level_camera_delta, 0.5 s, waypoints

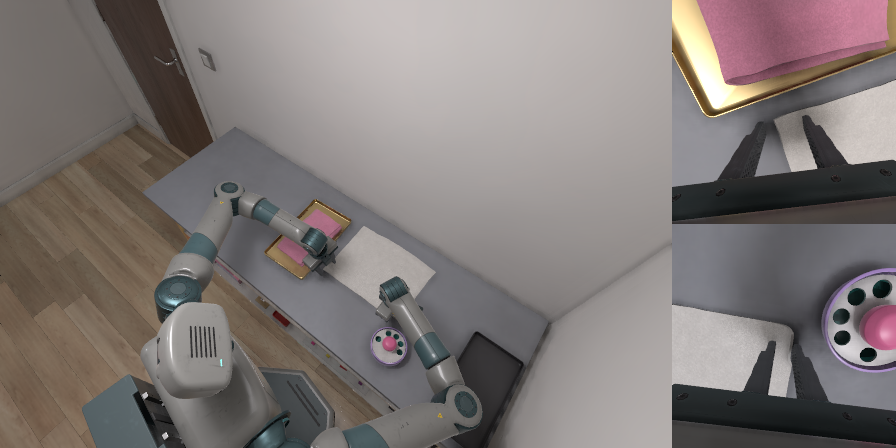R 183 1248 460, 9 99 12, -63 15 -76, 26. L -55 1250 645, 12 98 15, 71 -19 68, 58. Base. Camera 1283, -1 83 56, 100 1 0

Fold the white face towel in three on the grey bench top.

R501488500499500500500 L497488498499500501500 B500500500
